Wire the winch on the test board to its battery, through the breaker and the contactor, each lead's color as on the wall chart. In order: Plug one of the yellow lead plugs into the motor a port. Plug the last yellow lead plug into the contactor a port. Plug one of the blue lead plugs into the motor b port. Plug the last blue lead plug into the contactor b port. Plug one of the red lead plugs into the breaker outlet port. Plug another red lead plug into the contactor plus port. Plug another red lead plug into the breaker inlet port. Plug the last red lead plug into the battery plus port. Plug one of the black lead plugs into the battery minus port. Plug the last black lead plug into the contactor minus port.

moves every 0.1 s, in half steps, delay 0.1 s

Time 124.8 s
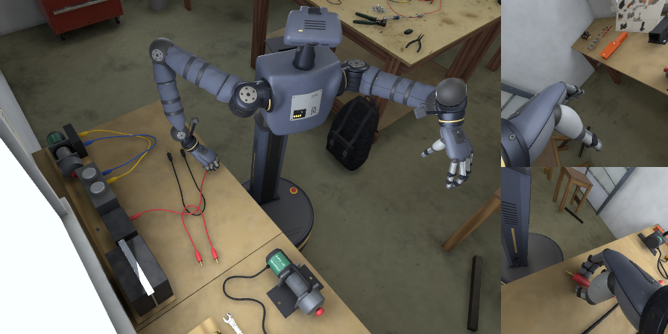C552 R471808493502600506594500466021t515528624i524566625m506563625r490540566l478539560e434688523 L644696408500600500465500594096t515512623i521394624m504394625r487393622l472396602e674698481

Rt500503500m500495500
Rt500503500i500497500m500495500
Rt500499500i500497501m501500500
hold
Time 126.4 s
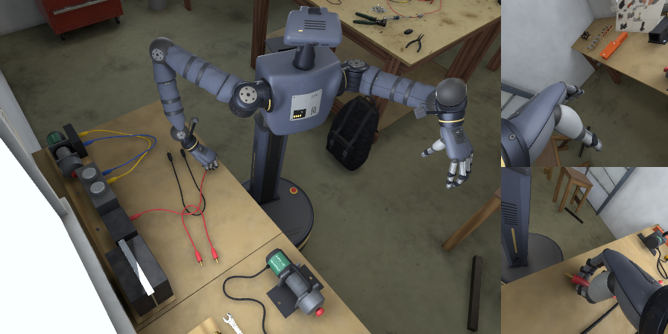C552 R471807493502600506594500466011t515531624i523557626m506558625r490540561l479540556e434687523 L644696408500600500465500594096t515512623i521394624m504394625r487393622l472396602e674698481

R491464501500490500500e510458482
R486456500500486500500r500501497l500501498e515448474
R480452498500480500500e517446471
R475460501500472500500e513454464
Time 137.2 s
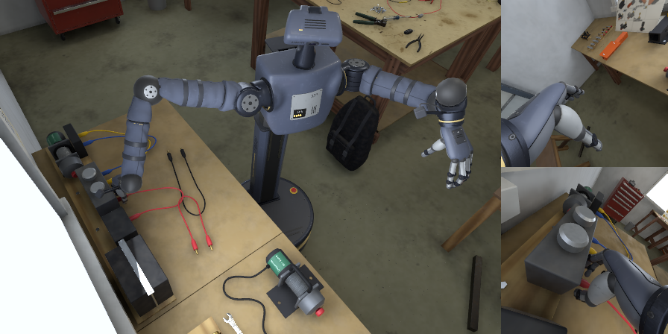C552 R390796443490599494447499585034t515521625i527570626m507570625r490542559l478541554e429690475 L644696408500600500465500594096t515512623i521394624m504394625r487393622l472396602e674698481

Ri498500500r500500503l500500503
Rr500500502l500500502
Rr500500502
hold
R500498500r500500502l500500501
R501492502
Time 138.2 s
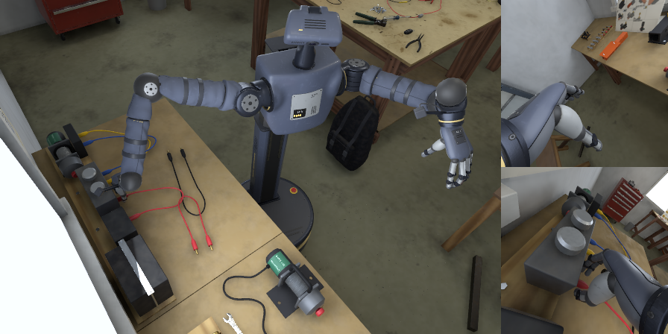C552 R390793443490599494447499585034t515522625i524571626m507571625r490541566l478539559e430687476 L644696407500600500465500594096t515512623i521394624m504394625r487393622l472396602e674698481

R507466507e504480521
R505476508
R504486507
hold
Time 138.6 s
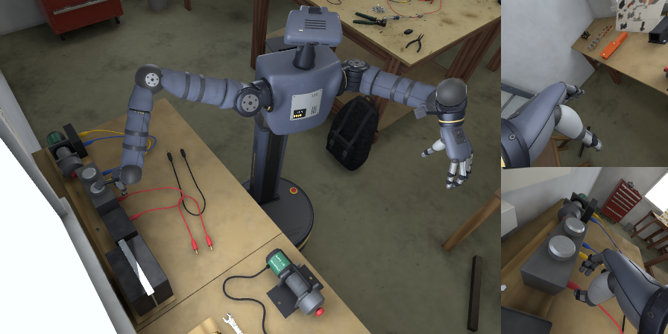C552 R392786445489599494447499585034t515522625i524571626m507571625r490541566l479539560e431683480 L645696408500600500465500594096t515512623i521394624m504394625r487393622l472396602e674698481

hold
hold
R506498499499496498500
R514496496499492498500
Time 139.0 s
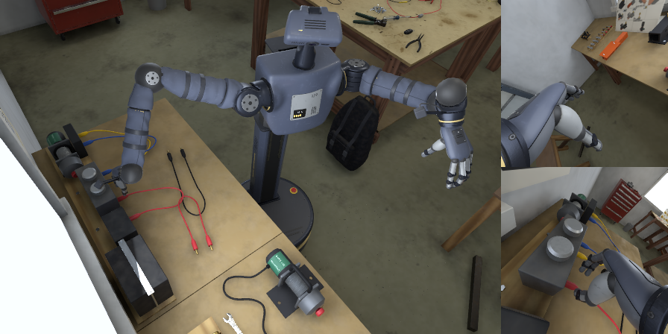C552 R392785445490599494446500584034t515522625i524571626m507571625r490541566l479539560e431682481 L644696407500600500465500594096t515512623i521394624m504394625r487393622l472396602e674698481

R524496490502488499500
R534496486502482499500
R547496480502474499500
R555496475502470499500
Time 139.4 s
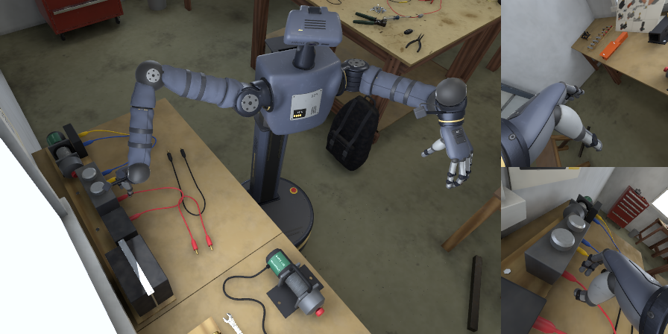C552 R398784442492599493437500577034t515522625i524571626m507571625r490541566l479539560e431681481 L644696408500600500465500594096t515512623i521394624m504394625r487393622l472396602e674698481

R559496470502468499500
R561498469502466499500
R561498469502464499500
R562498466502464499500
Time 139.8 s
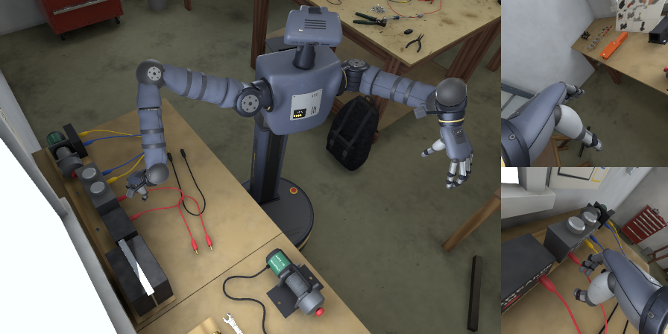C552 R412784436494600493419499559034t515522625i524571626m507571625r490541566l479539560e432679480 L644696408500600500465500594096t515512623i521394624m504394625r487393622l472396602e674698481

R562498464501466497500
R563502461501466497500
R562504459502464499500e493524485
R559504459502464499500
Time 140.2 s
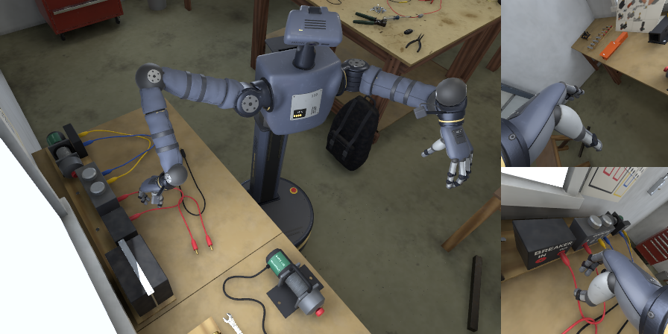C552 R426783427497600493406499535034t515522625i524571626m507571625r490541566l479539560e432681478 L644696408500600500465500594096t515512623i521394624m504394625r487393622l472396602e674698481

R557508455502464499500
R559514454502466499500
R559524454500466500500
R560532456499464498500
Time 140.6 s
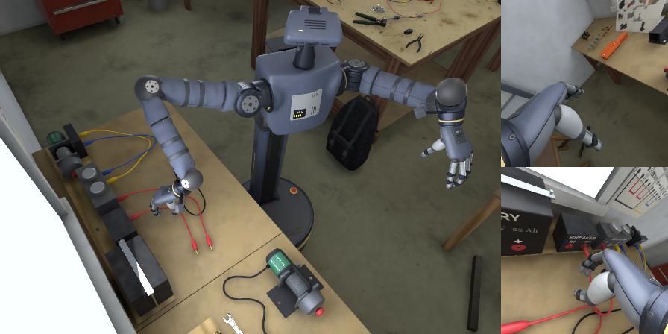C552 R439786417499600494400499508034t515522625i524571626m507571625r490541566l479539560e430688473 L644696408500600500465500594096t515512623i521394624m504394625r487393622l472396602e674698481

R562538456499464498500
R562540459500466500500
R556542461500468500500
R551540461500470500500
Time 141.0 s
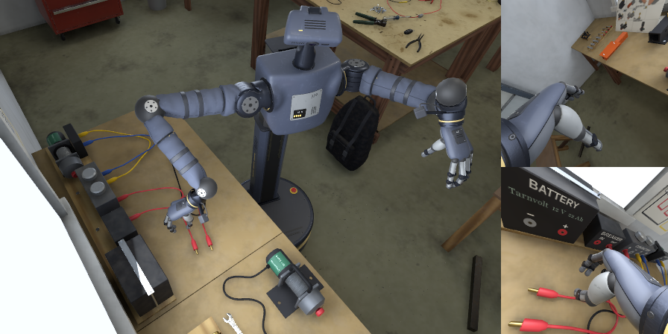C552 R452794408501600495402500481034t515522625i524571626m507571625r490541566l479539560e430702465 L644696408500600500465500594096t515512623i521394624m504394625r487393622l472396602e674698481

R543534466500476500500
R534524474497482499500
R520514483497488499500
R511506491500492500500
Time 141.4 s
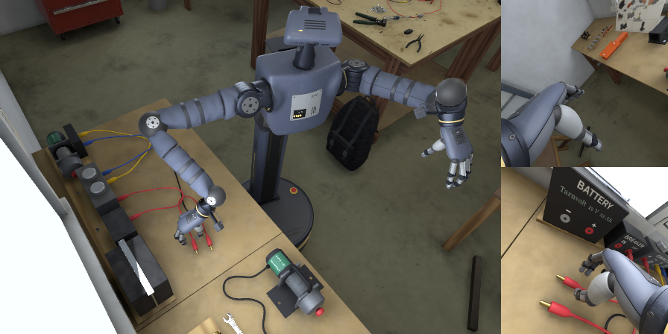C552 R461801401502600495406500465034t515522625i524571626m507571625r490541566l479539560e431715461 L644696407500600500465500594096t515512623i521394624m504394625r487393622l472396602e674698481

R507502496
hold
hold
hold
R500506500
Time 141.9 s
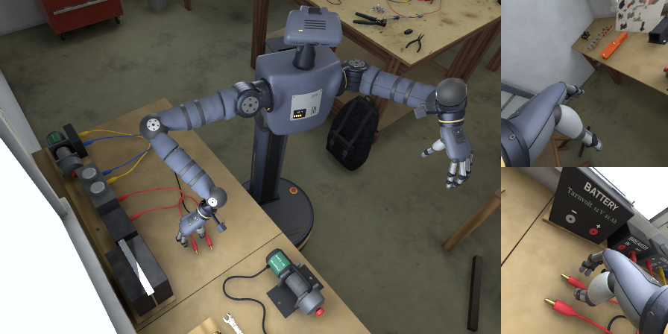C552 R462802400502600495407500463034t515522625i524571626m507571625r490541566l479539560e431717460 L644696408500600500465500594096t515512623i521394624m504394625r487393622l472396602e674698481

R501512502
R503520501
R503526501
R503522501
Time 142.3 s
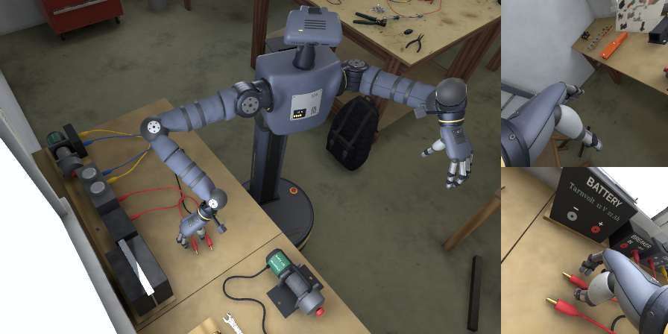C552 R462805400502600495407500463034t515522625i524571626m507571625r490541566l479539560e431719460 L644696408500600500465500594096t515512623i521394624m504394625r487393622l472396602e674698481

R503512501
hold
R500500500
hold
hold
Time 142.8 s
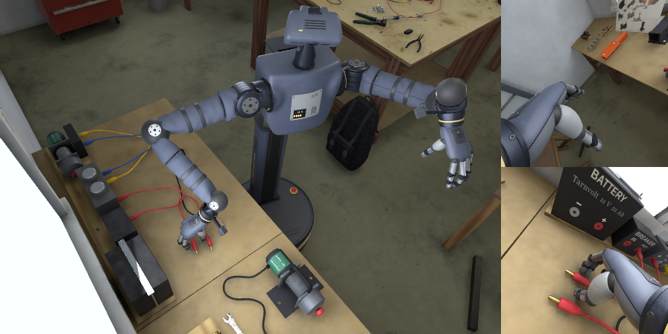C552 R463807400502600495407500463034t515522625i524571626m507571625r490541566l479539560e432721459 L644696408500600500465500594096t515512623i521394624m504394625r487393622l472396602e674698481

Rt500506500i499494500m500495500
R500500500
Rt500506500i500494500m500495500
Rt500505500i500494500m500495500
Rt500505500i500494500m500495500
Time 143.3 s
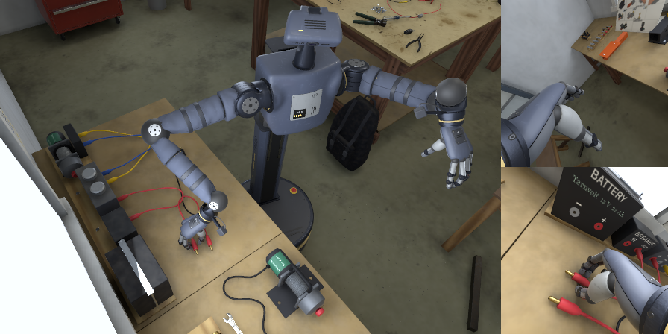C552 R463807400502600495407500463022t515528625i524565626m507566625r490541566l479539560e432721459 L644696408500600500465500594096t515512623i521394624m504394625r487393622l472396602e674698481

Rt500505500i500494500m500495500
Rt500505500i500493500m500495500
Rt500500499i500498500m500495500
Rt500505498i499496498m500498499r500500499
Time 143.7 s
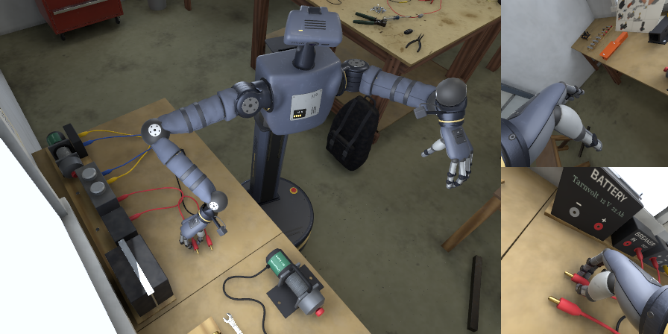C552 R463807400502600495407500463014t515531625i524559627m507561626r490541566l479539560e432721459 L644696408500600500465500594096t515512623i521394624m504394625r487393622l472396602e674698481

Rt501512496i499494497m499497497r500500497l500500498
Rt501518495i499492497m499495497l500500497
Rt502518495m499494497r500500497l501500497
Rt502516495m500493497r500500497l501501497
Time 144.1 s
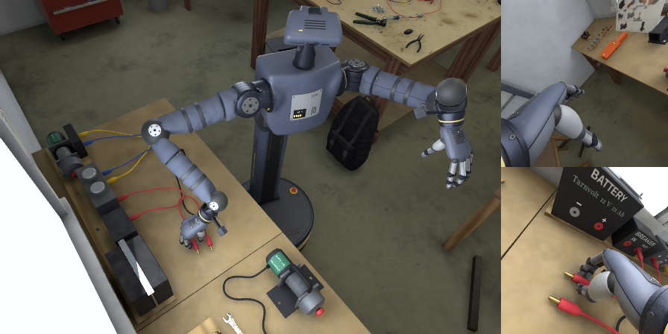C552 R463808400502600495407500463012t515533624i524559626m506560625r490541564l479539558e432721459 L644696408500600500465500594096t515512623i521394624m504394625r487393622l472396602e674698481

Ri498491497r500500497
Rr500500497l500500498
Rr500500497l500500498
hold
Rr500501497l500501498
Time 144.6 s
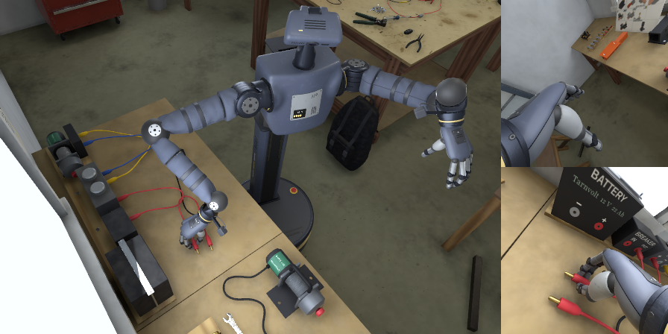C552 R463808400502600495407500463011t515533624i524559626m507560625r490540559l479539554e432721459 L644696408500600500465500594096t515512623i521394624m504394625r487393622l472396602e674698481

hold
R498496501
R498490501500502500500r499501498l500501499
R498480501500504500500
R494472501500504500500
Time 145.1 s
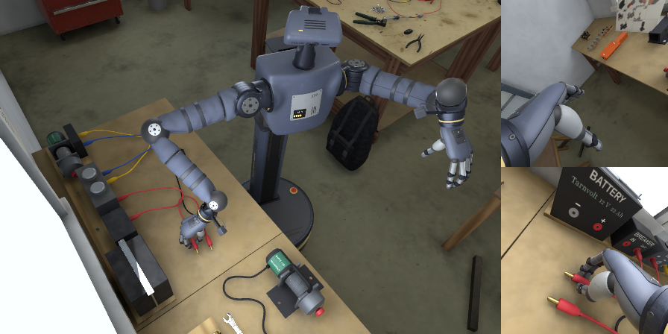C552 R462807400502600495407500463011t515533624i524559626m507560625r490541557l479541552e432721459 L644696408500600500465500594096t515512623i521394624m504394625r487393622l472396602e674698481

R490462504497508499500
R487454506497514499500
R484458508500520500500
R483472511500528500500
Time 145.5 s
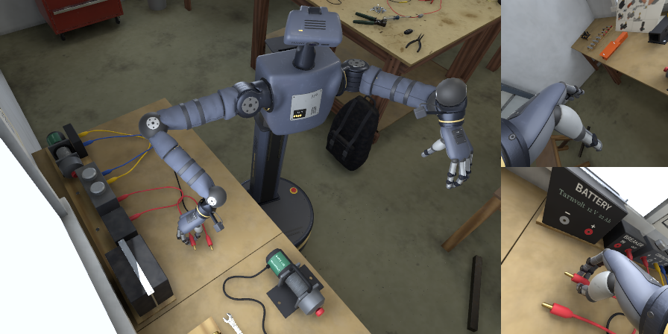C552 R460799401502600493405500470011t515533624i524559626m507560625r490542556l478541551e431715461 L644696408500600500465500594096t515512623i521394624m504394625r487393622l472396602e674698481

R481482512500534500500
R481488514500534500500
R480490517500534500500
R475490520500536500500
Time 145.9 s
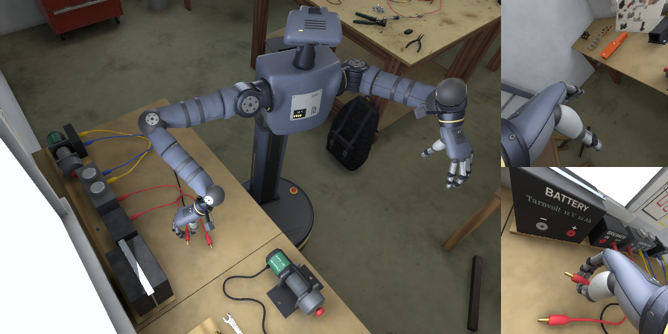C552 R456794403500600493400500493011t515533624i524559626m507560625r490542556l478541551e430713461 L644696407500600500465500594096t515512623i521394624m504394625r487393622l472396602e674698481

R472490520500536500500t503515495i498490497r500501500l500501499
R472494520500534500500
R471496518500534500500
R471498518501534502500
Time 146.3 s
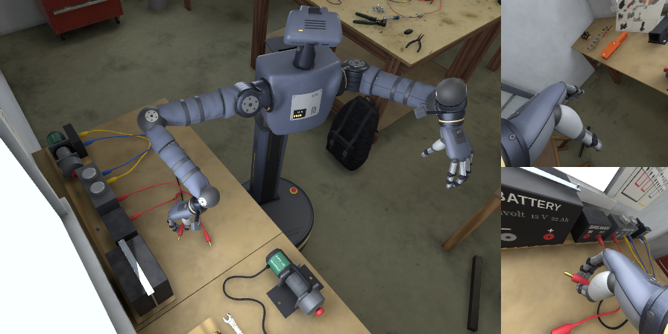C552 R450792408498600492402500520011t515533624i524559626m507560625r490543556l478542551e430710462 L644696408500600500465500594096t515512623i521394624m504394625r487393622l472396602e674698481

R471498518501534502500
R469500519500536500500
R471502521500536500500
R472504522500534500500
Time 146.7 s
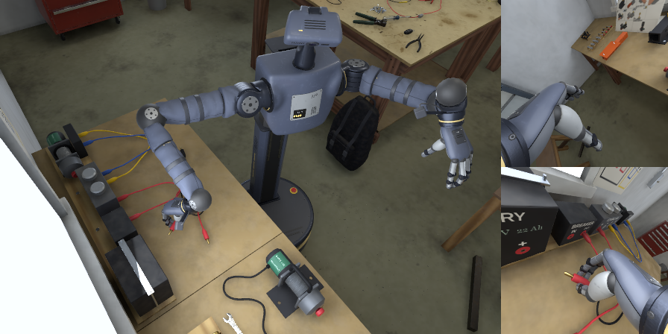C552 R444792412496600493411500546011t515533624i524559626m507560625r490543556l478542551e430708463 L644696407500600500465500594096t515512623i521394624m504394625r487393622l472396602e674698481

R471506521500534500500
R468508520500534500500
R469510519500534500500
R470512516500532500500
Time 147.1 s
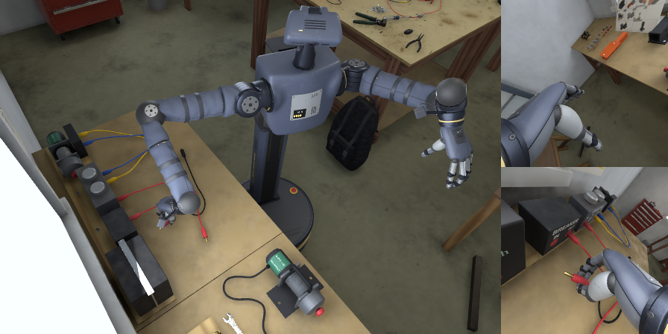C552 R437793416494600494426500567011t515533624i524559626m507560625r490543556l478542551e430706464 L644696408500600500465500594096t515512623i521394624m504394625r487393622l472396602e674698481

R473510514500526500500
R480506513500520500500
R487504510500516500500
R493504507501510502500
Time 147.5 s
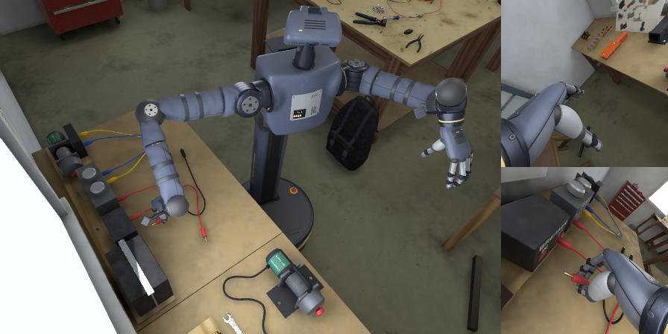C552 R431795420493600495442500581011t515533624i524559626m507560625r490543556l478542551e430705464 L644696407500600500465500594096t515512623i521394624m504394625r487393622l472396602e674698481

R496502505500504500500
hold
hold
hold
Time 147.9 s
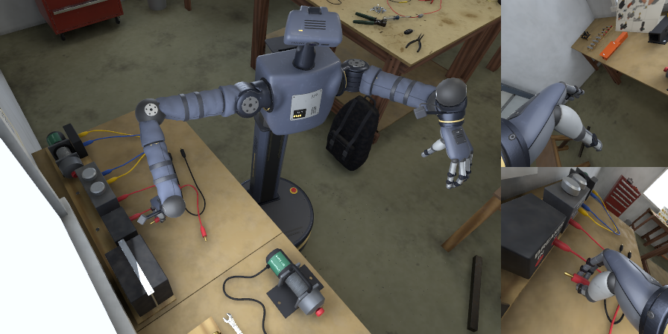C552 R430796421493600495446500584011t515533624i524559626m507560625r490543556l478542551e430704464 L644696407500600500465500594096t515512623i521394624m504394625r487393622l472396602e674698481

R495500496
R488500491
R478500483
R469498477
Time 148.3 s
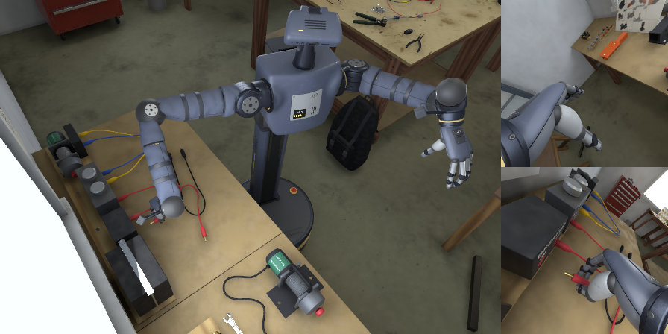C552 R429796420493600496445500584011t515533624i524559626m507560625r490543556l478542551e430705464 L644696408500600500465500594096t515512623i521394624m504394625r487393622l472396602e674698481

R467498473498500501500
R468500475
R477500482
R486498490
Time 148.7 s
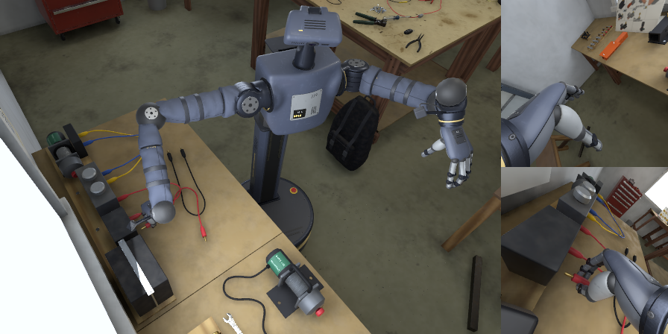C552 R421796414493600495446500584011t515533624i524559626m507560625r490543556l478542551e430708463 L644696408500600500465500594096t515512623i521394624m504394625r487393622l472396602e674698481

R493498497
hold
hold
hold
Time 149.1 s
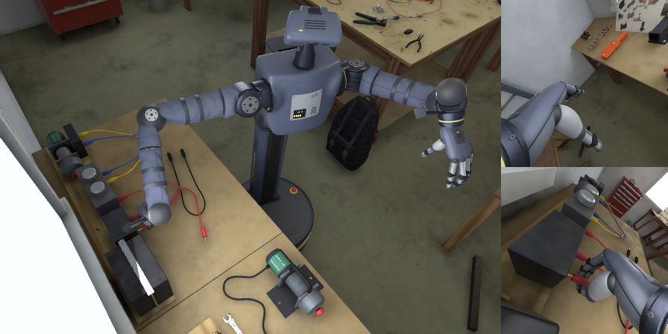C552 R419796413493600495445500584011t515533624i524559626m507560625r490543556l478542551e430709463 L644696408500600500465500594096t515512623i521394624m504394625r487393622l472396602e674698481

R497500499t504515495i497489496
R496502498
R495502496
R493500497
R493500497
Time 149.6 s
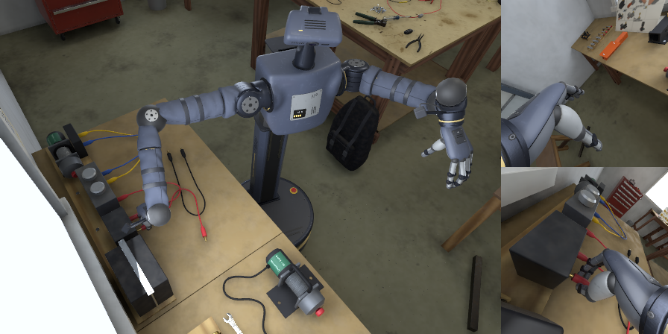C552 R419796413493600495445500584011t516533624i523559626m507560625r490543556l478542551e430709462 L644696408500600500465500594096t515512623i521394624m504394625r487393622l472396602e674698481

R495500496
hold
hold
hold
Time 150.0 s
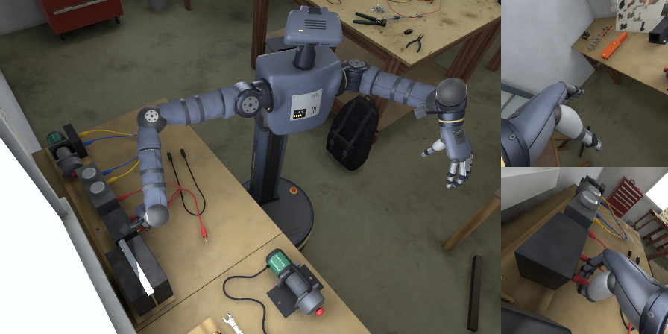C552 R418796412493600495445500584011t515533624i523559626m507560625r490543556l478542551e430710462 L645696408500600500465500594096t515512623i521394624m504394625r487393622l472396602e674698481

R497500499t504524491i498486494m499490495l500499501
R493500497t505531486i497482492m499486493
R492498495497500499500
R492498495493500500500t506531486l501500500
R491500496488502500500
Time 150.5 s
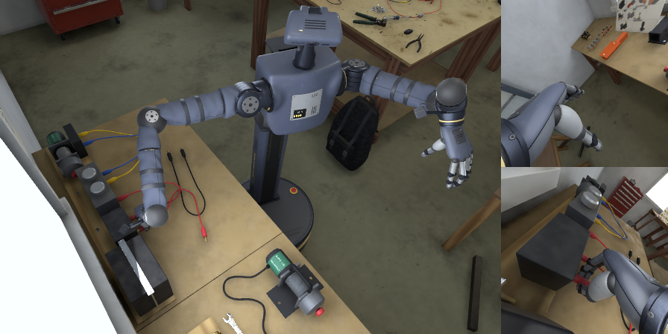C552 R417796411493600494445501584010t515534624i523558626m507560625r490543556l478541551e430710462 L645696408500600500465500594096t515512623i521394624m504394625r487393622l472396602e674698481

R491500496487502499500
R491500496493500500500
R492498495499500506500
R493498493505500508500
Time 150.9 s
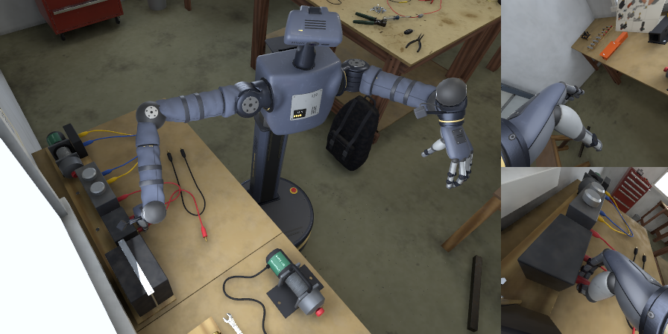C552 R416796411493599487446507584010t514534624i523558626m507560625r490543556l478541551e430707463 L645696408500600500465500594096t515512623i521394624m504394625r487393622l472396602e674698481

R491498489511500510500
R490500487511500510500
R488500489509500511500
R488498491503500505500
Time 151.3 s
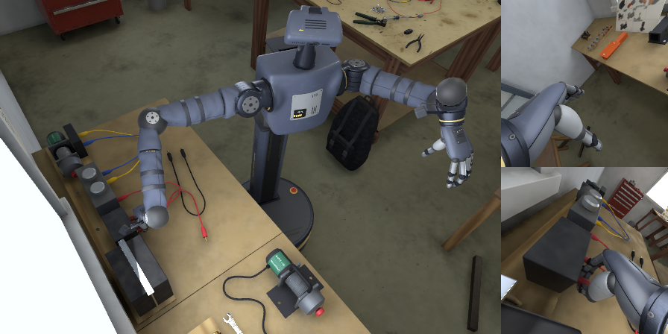C552 R415796410488599494445498584010t514534624i522558626m507560625r490543556l478541551e430713461 L645696408500600500465500594096t515512623i521394624m504394625r487393622l472396602e674698481

R486500492496502500500
R486500492493502497500
R488498496493500497500
Rt509531486i498482492m498485493
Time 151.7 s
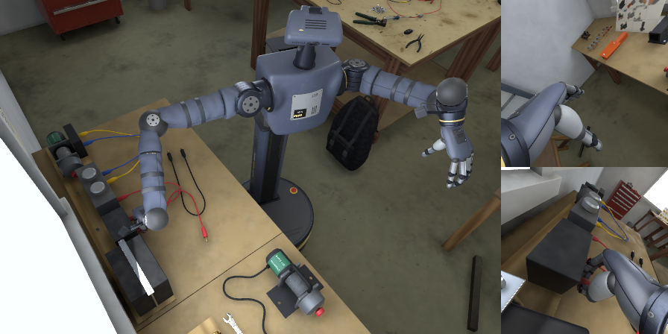C552 R415796410487599495446498584010t513534624i522558626m507560625r490543556l478541551e431713461 L645696408500600500465500594096t515512623i521394624m504394625r487393622l472396602e674698481

hold
R492500495498500501500
hold
R491500496497500499500
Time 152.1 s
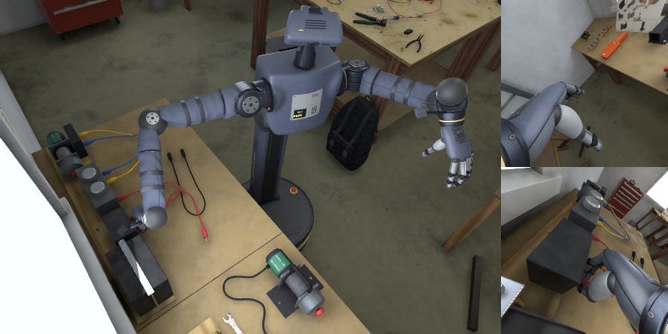C552 R414796409488599493446499584010t514534624i523558626m505560625r490543556l478541551e430712461 L645696408500600500465500594096t515512623i521394624m504394625r487393622l472396602e674698481

R491500496494500499500
R488498496494500499500
hold
hold
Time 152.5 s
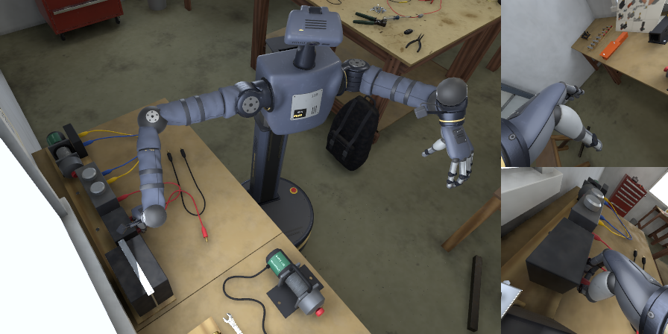C552 R414796409490599491445502584010t513534624i523558625m505560625r490543556l478541551e430710462 L645696408500600500465500594096t515512623i521394624m504394625r487393622l472396602e674698481

R489498493502502503500
hold
R489498493502500503500
R490498495
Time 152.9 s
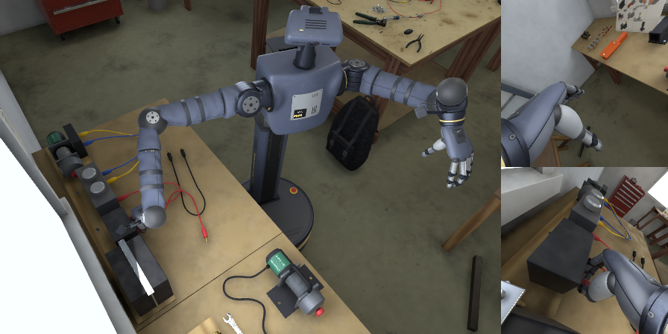C552 R414796409489599492446501584010t513534624i523558625m504560625r490543556l478541551e430712462 L645696408500600500465500594096t515512623i521394624m504394625r487393622l472396602e674698481

hold
hold
R491498496
R493500497
R494500499
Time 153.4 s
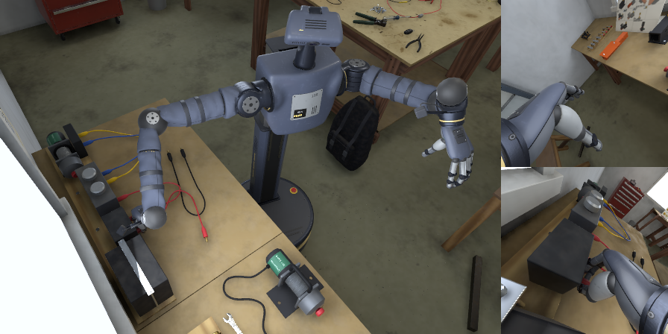C552 R414796409489599493445500584010t513534624i523558625m504560625r490543556l478541551e430712461 L645696408500600500465500594096t515512623i521394624m504394625r487393622l472396602e674698481

R498498501
R499498503
R502500503
R505500504t509531486i497482492m501486494
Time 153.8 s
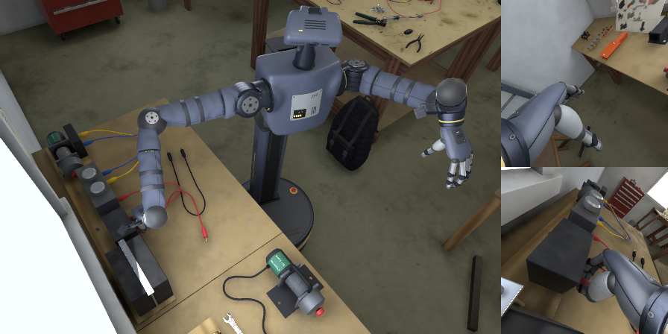C552 R414796410488599493445500584010t514534624i523558625m505559625r490543556l478541551e430711462 L644696407500600500465500594096t515512623i521394624m504394625r487393622l472396602e674698481

hold
R503498505
hold
hold
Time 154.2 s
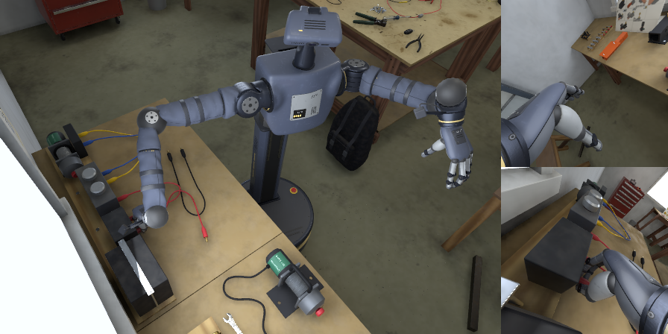C552 R415796410488599492445500584010t517533624i525558625m507559625r490543556l478541551e430711462 L644696407500600500465500594096t515512623i521394624m504394625r487393622l472396602e674698481

hold
Rt503517495i497490497m499493497
Rt499500500i499500500m500499500
Rt500499500i500501500m500501500
Rt500498500i501503500m500503500
R503500501t500498499i501504499m500504499
Rt500494500i500509500m500508500r500499502l500499501
R500500500t499492499i499510499m500508500r500498504l500499504
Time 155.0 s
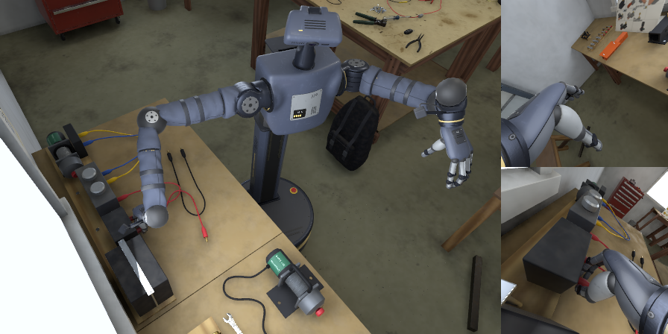C552 R415796410488599493446500584017t516530625i526561626m507562625r490543556l478541551e430711462 L644696408500600500465500594096t515512623i521394624m504394625r487393622l472396602e674698481

Rt499494500i498507500m499506500r500499503l500499503
Rt499498500m499503500r500499506l501499505
Rl501499504
Rr500499505l501499504
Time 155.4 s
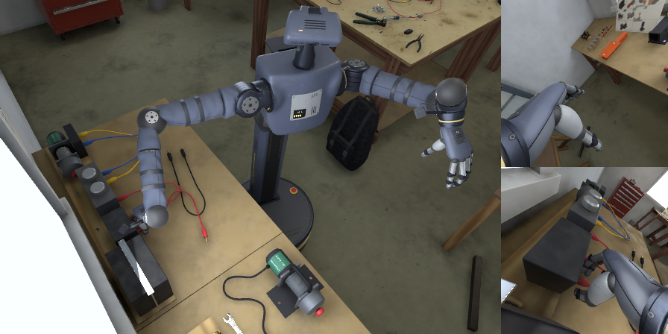C552 R415796410488599493446500584032t515523624i524570625m506570625r490541561l478540555e430711462 L644696408500600500465500594096t515512623i521394624m504394625r487393622l472396602e674698481

Rr500500502l500500502
R500496500r500500502
R502488499l500500501
R503478501
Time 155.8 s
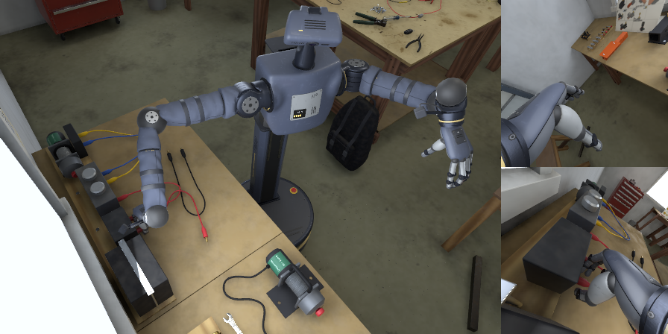C552 R415796410488599493446500584032t515523624i524570625m506570625r490540565l479539559e430711462 L644696408500600500465500594096t515512623i521394624m504394625r487393622l472396602e674698481

R505468504
R506462506
R510464508
R510470508
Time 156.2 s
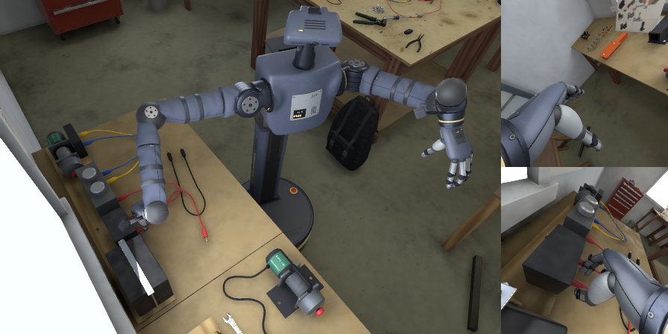C552 R416789411488599492446500584032t515523624i524570625m506570625r490540566l479539560e430706463 L644696408500600500465500594096t515512623i521394624m504394625r487393622l472396602e674698481

R509480506
R507490503
hold
hold
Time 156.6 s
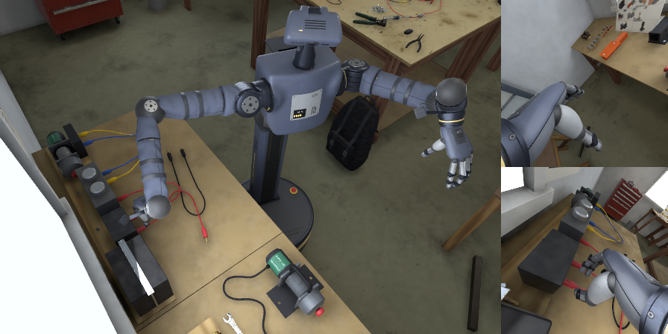C552 R418785412488599492446500584032t515523624i524570625m506570625r490540566l479539560e430703465 L644696408500600500465500594096t515512623i521394624m504394625r487393622l472396602e674698481

hold
R505500504500496500500
R512502504500492500500
R520500506500488500500e497496507
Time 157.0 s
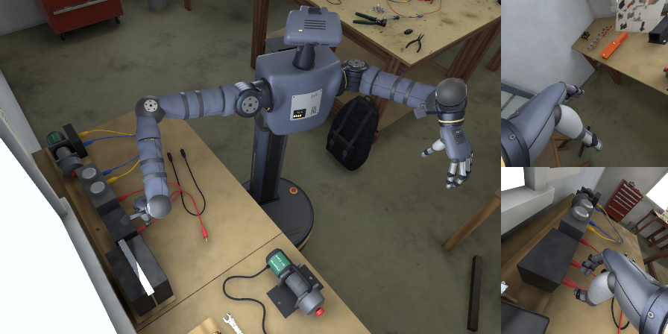C552 R419785412488599492444500583032t515523624i524570625m506570625r490540566l479539560e430702465 L644696407500600500465500594096t515512623i521394624m504394625r487393622l472396602e674698481

R530500507502482499500
R540498511502476499500
R546498514502470499500
R548498513502468499500
